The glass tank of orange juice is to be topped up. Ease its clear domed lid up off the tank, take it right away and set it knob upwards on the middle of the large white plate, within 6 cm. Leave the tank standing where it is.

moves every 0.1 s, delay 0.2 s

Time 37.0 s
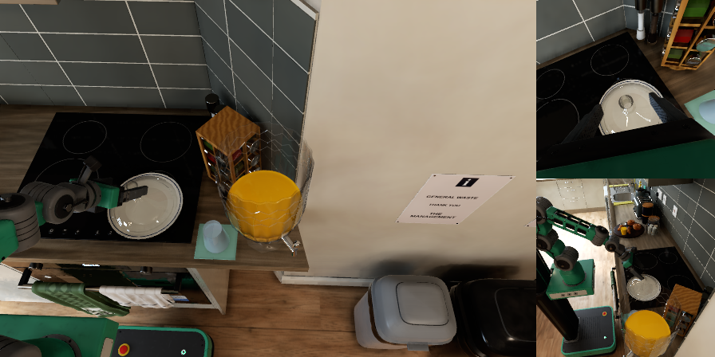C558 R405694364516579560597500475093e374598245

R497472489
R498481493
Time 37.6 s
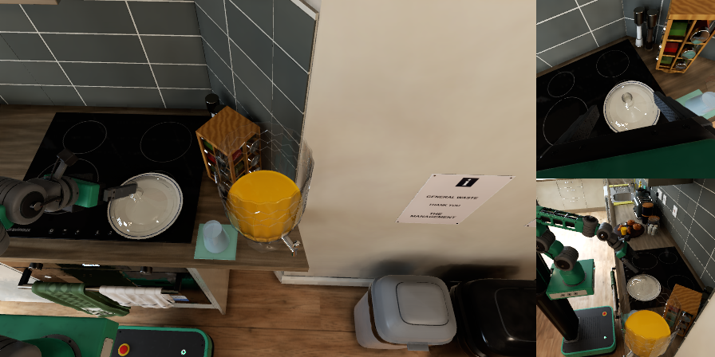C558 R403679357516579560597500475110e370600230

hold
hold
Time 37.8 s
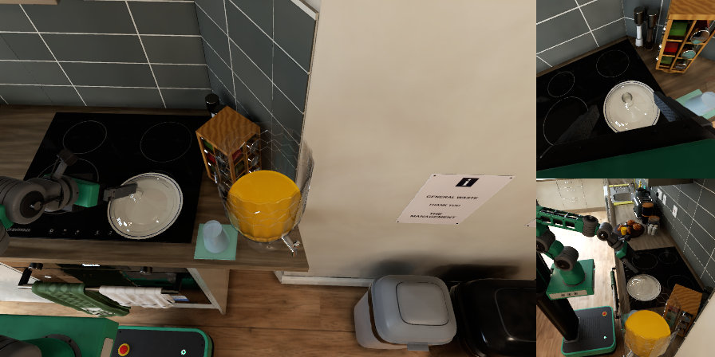C558 R403678357516579559597500475110e370600230

hold
hold
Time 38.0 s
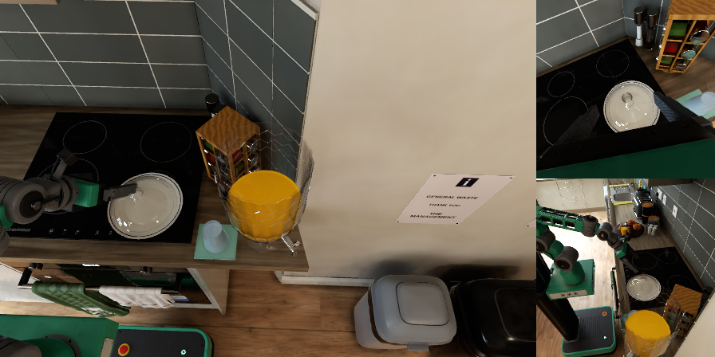C558 R403678357516579559597500475110e370600230

hold
hold
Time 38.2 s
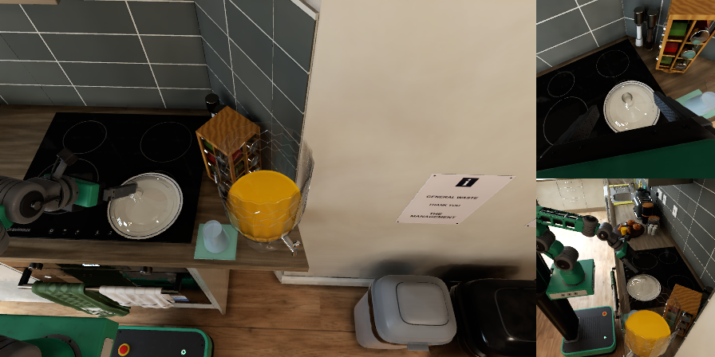C558 R403678357516579559597500475110e370600230

hold
hold
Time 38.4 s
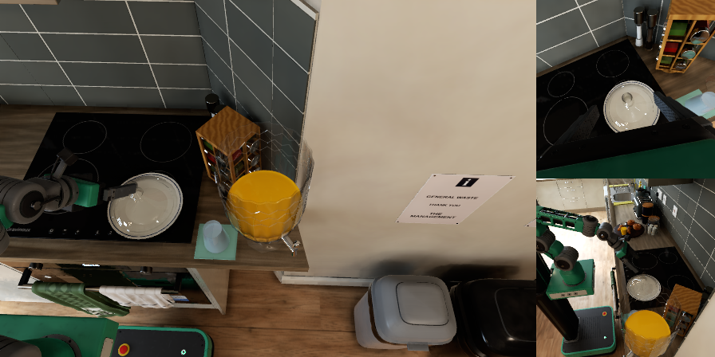C558 R403678357516579559597500475110e370600230

done
